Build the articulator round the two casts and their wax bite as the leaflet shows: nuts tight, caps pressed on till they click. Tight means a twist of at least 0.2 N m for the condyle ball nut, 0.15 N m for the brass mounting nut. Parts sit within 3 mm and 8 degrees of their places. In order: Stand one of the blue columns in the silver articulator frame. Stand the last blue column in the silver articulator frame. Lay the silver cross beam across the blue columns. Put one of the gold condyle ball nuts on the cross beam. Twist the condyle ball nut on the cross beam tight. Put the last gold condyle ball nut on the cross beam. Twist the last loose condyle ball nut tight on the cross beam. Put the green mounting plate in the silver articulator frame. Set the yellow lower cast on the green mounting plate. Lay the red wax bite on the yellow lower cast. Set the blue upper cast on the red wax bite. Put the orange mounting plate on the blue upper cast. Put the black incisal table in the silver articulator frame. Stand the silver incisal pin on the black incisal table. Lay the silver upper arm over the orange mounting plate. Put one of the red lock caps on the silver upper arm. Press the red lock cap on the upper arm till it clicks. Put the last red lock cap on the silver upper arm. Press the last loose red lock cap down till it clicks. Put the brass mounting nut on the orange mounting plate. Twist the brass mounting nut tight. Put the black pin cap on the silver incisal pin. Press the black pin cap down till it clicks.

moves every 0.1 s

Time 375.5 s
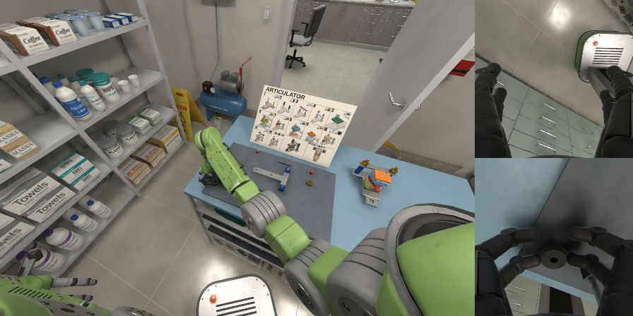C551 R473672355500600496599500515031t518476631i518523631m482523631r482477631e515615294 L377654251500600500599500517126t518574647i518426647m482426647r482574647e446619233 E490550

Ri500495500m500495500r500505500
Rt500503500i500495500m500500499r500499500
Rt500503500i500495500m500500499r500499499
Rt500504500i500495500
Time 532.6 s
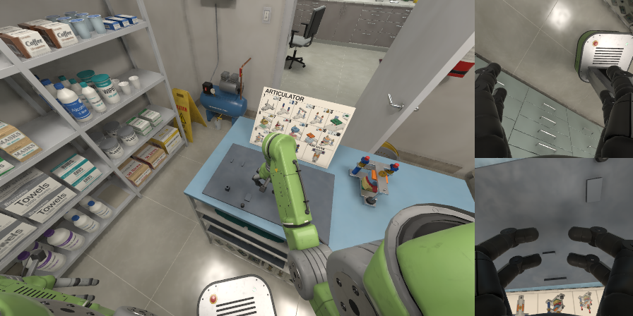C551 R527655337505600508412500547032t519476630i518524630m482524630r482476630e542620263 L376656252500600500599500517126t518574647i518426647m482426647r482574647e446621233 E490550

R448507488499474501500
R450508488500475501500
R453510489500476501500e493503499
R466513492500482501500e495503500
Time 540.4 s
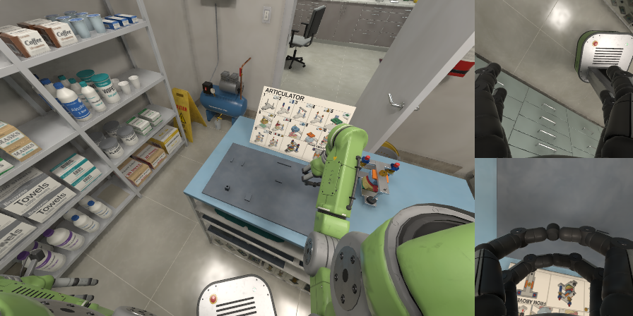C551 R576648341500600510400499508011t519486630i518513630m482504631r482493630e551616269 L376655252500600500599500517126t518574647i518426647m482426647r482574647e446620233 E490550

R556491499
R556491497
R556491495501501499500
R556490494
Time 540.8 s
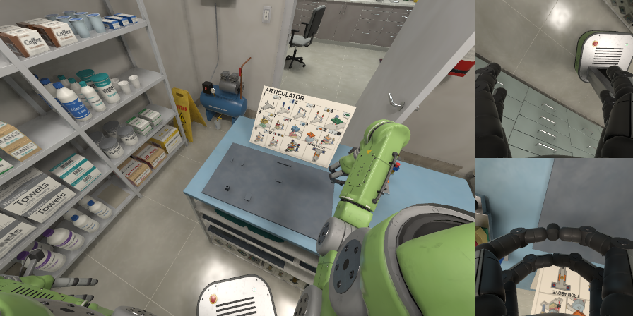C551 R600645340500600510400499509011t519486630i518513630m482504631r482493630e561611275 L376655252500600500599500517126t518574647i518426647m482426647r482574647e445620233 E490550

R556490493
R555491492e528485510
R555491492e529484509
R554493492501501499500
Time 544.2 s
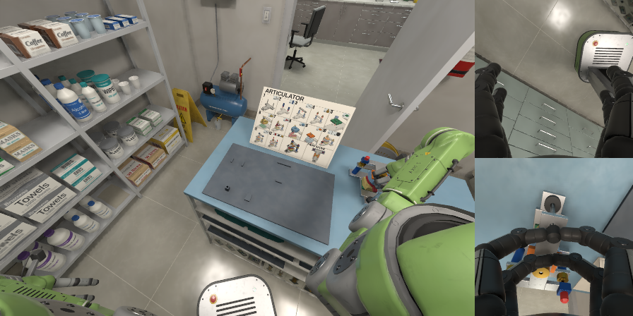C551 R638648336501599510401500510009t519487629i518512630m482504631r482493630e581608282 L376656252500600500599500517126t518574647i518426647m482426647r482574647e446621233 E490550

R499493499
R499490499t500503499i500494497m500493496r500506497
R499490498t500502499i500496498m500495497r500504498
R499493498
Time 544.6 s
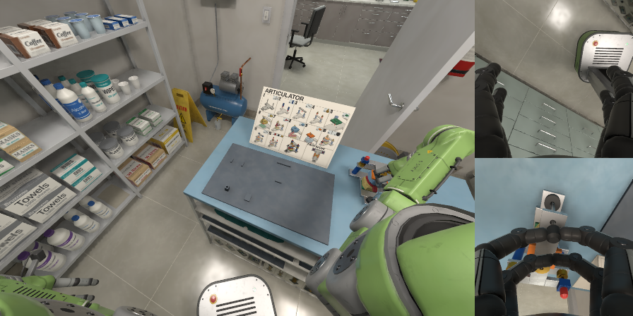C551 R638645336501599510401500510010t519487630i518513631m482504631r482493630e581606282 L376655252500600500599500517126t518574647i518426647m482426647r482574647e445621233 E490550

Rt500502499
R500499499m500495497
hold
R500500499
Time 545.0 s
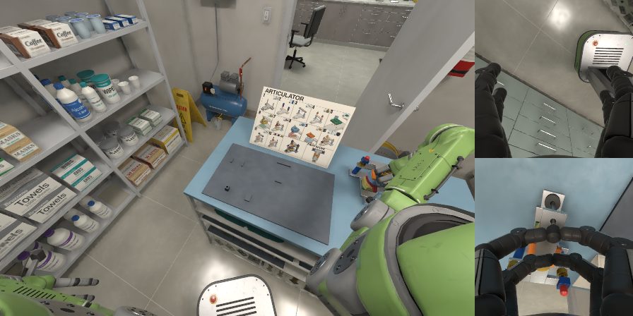C551 R638645336501599510401500511011t519486630i518513631m482504631r482492630e581606282 L376656252500600500599500517126t518574647i518426647m482426647r482574647e445621233 E490550

R500502498502500500500
R500504497503500499500
R499503497
R499500498501500500500
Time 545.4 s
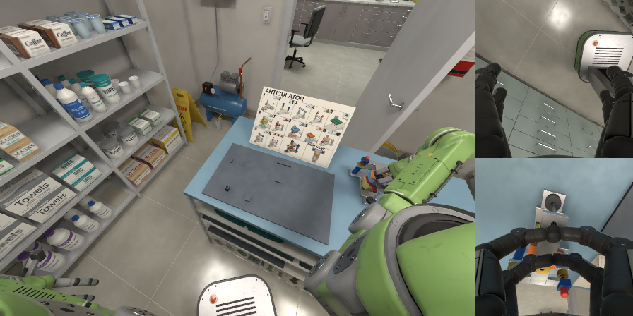C551 R638646336502599513401500511011t519486630i518513631m482504631r482492630e581608281 L376656252500600500599500517126t518574647i518426647m482426647r482574647e445621233 E490550

hold
hold
R500502499
R500504499
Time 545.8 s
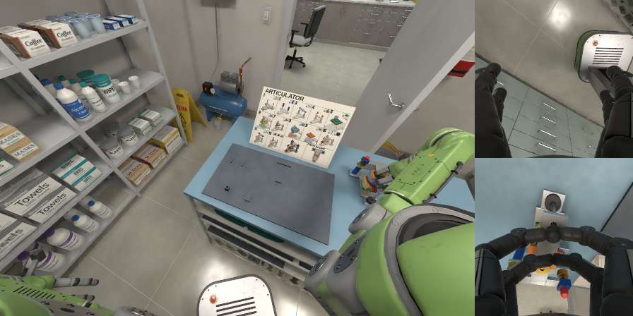C551 R638647336501599513401500511011t519486630i518513631m482504631r482492630e581608281 L376656252500600500599500517126t518574647i518426647m482426647r482574647e445621233 E490550

R499506499
R499506499
R499505499i500495498
Rt500503499i500494497m500494496r500505497
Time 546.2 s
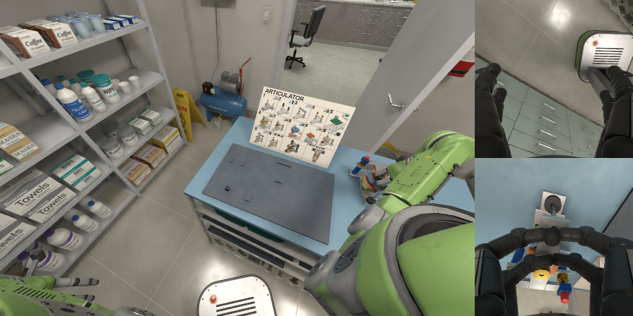C551 R638649336501599513401500510009t519487629i518512630m482504631r482492630e581609281 L376656252500600500599500517126t518574647i518426647m482426647r482574647e446621233 E490550

Rt500502500i500497499m500495497r500504498
Ri500497499
Rt500503499i500496499m500494497r500505498
Rt500504498i500495498m500493496r500506497
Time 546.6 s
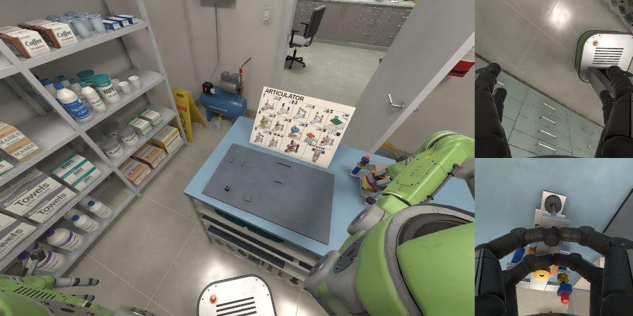C551 R638649336501599513401500511010t519486630i518512630m482504631r482492630e581609281 L376656252500600500599500517126t518574647i518426647m482426647r482574647e445621233 E490550

R499498499t500505498i500493498m500492496r500507497
R499496499t500506497i500492497m500491495r500508496
R500495499
R500494499
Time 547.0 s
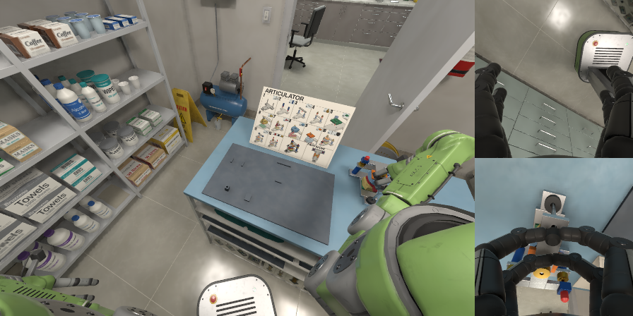C551 R638648336501599513401500510010t519487630i518513631m482504631r482492630e581609281 L376655252500600500599500517126t518574647i518426647m482426647r482574647e445621233 E490550

R499494499i500491495
R499494499
hold
hold
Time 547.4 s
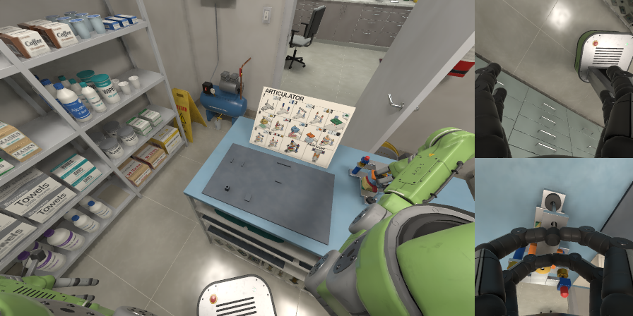C551 R638646336501599513401500511010t519487630i518513630m482504631r482492630e581608281 L376656252500600500599500517126t518574647i518426647m482426647r482574647e445621233 E490550

hold
R499501499
R499504499
R498505499
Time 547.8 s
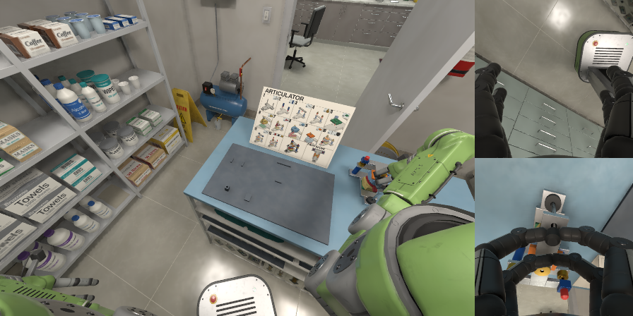C551 R638647336501599513401500511010t519487630i518513630m482504631r482492630e581608281 L376656252500600500599500517126t518574647i518426647m482426647r482574647e445621233 E490550

R498504500
hold
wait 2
R499500498
R499501498
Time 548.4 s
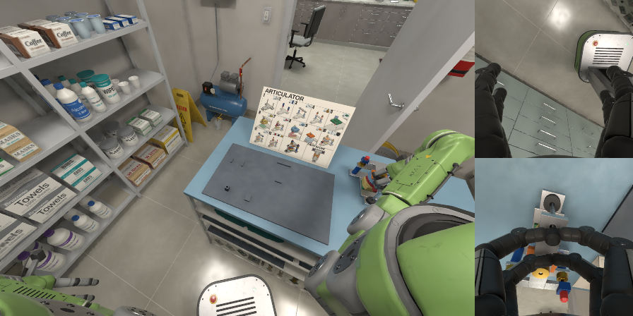C551 R638648336501599513401500510010t519487630i518513630m482504631r482492630e580609281 L376656252500600500599500517126t518574647i518426647m482426647r482574647e445621233 E490550

R500501499
R500501499
hold
hold
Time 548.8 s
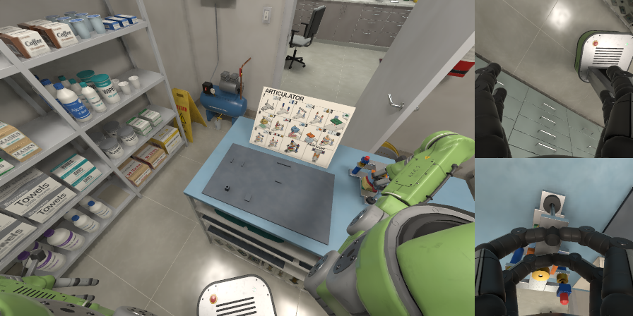C551 R638649336501599513401500511010t519487630i518512630m482504631r482492630e580610281 L376656252500600500599500517126t518574647i518426647m482426647r482574647e445621233 E490550

hold
R499500499
R499501499
hold
hold
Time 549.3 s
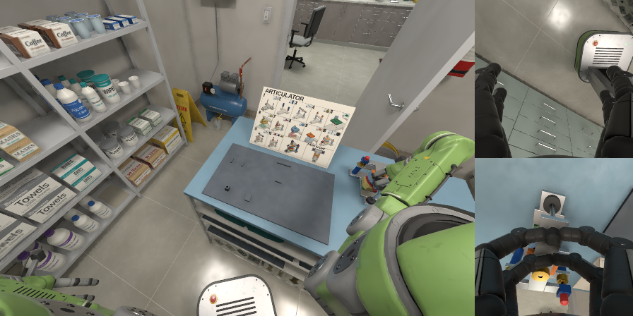C551 R638649336501599513401500511010t519487630i518513630m482504631r482492630e580610281 L376656252500600500599500517126t518574647i518426647m482426647r482574647e445621233 E490550

hold
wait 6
R500499499t500504498i501493497m500493496r500506497
Rt500501499i500498499m500498499r500502499
Rt500499500i500501500m500501500r500499500
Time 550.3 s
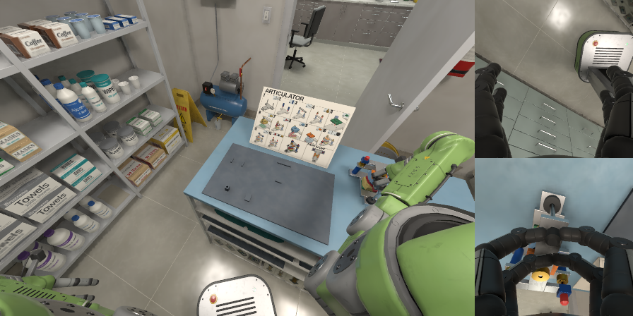C551 R638649336501599513401500511010t519486630i518513630m482504631r482492630e580610281 L376656252500600500599500517126t518574647i518426647m482426647r482574647e445621233 E490550

Rt500499500m500501500r500499500
Rt500499500i500501500m500501500r500499500
Ri500501500
Rt500498500i500502500m500502500r500498500
Rt500496500i500504500m500503499r500497500
hold
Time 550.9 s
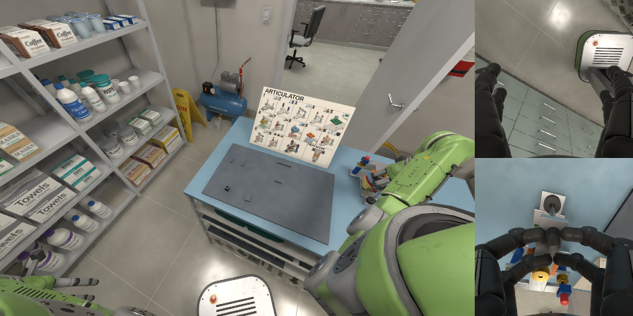C551 R638649336501599513401500511016t519483630i518515630m482507631r482489630e580610281 L376656252500600500599500517126t518574647i518426647m482426647r482574647e445621233 E490550

Rt500497500i500503500
Rt500497500i500503500m500502500r500498500
Rt500495500i500505500m500510500r500493500
Rt500497500i500504500m500511500
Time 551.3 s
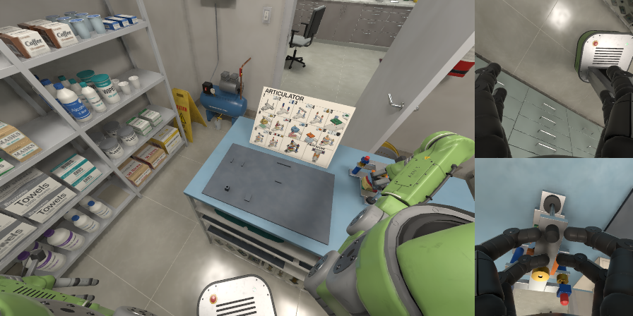C551 R638649336501599513401500511026t519478630i518520630m482512631r482485630e580610281 L376656252500600500599500517126t518574647i518426647m482426647r482574647e445621233 E490550

Rt500499501m500509500
hold
Ri500498501
Rt500501500
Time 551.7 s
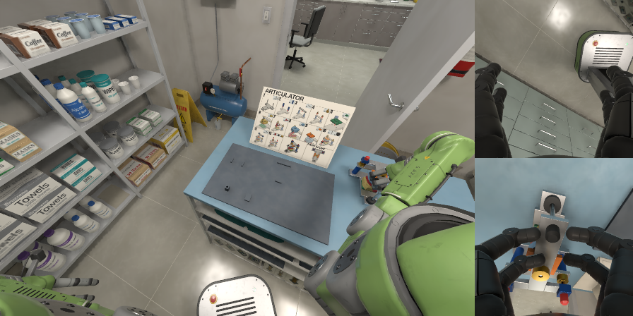C551 R638649336501599513401500511027t519478631i518521631m482519631r482481631e580610281 L376656252500600500599500517126t518574647i518426647m482426647r482574647e445621233 E490550

hold
Ri500498500
Rt499500500
hold
Ri500499499
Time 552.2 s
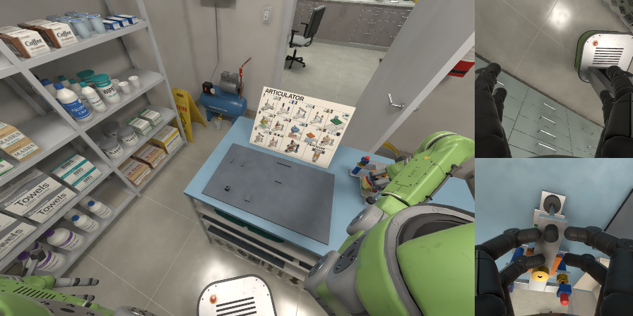C551 R638649336501599513401500511024t518479630i518519631m482519631r482481631e580610281 L376656252500600500599500517126t518574647i518426647m482426647r482574647e445621233 E490550

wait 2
Rt500498501i500501500m500501500r500499500
Ri500501500
R499498499
R500494499499500500500
R500490499497500500500t501500500
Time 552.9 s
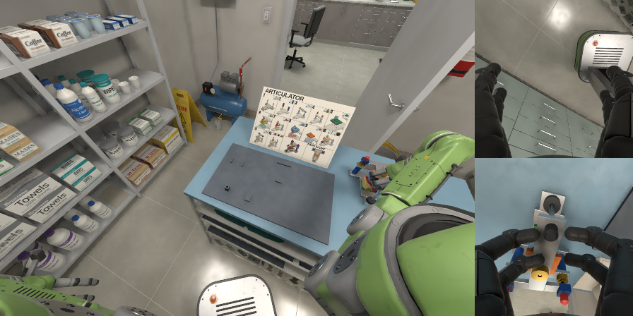C551 R638649336501599512401500511027t518477631i518520631m482520631r482480631e581609281 L376656252500600500599500517126t518574647i518426647m482426647r482574647e445621233 E490550

R500488499497500500500t501502500
R500489499497499501500
R500492499t500502500
R500497499500500500500
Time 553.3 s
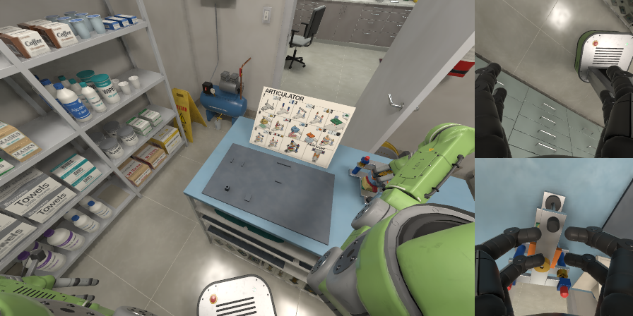C551 R638644336500600508400500510025t519479631i518520631m482520631r482480631e582605283 L376656252500600500599500517126t518574647i518426647m482426647r482574647e445621233 E490550

hold
Rt500503500i500497500m500497500r500503500
Rt500505500i500495500m500495500r500505500
Ri500495500m500495500
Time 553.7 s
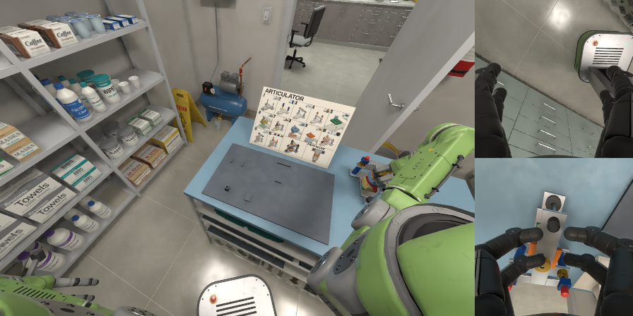C551 R638645336501600509401500510020t519482631i518518631m482518631r482482631e582605283 L376656252500600500599500517126t518574647i518426647m482426647r482574647e445621233 E490550

Rt500504500i500495500m500495500r500505500
Rt500503500i500495500m500495500r500505500
Rt500503500i500495500m500495500r500505500
Rt500503500i500495500m500495500r500505500
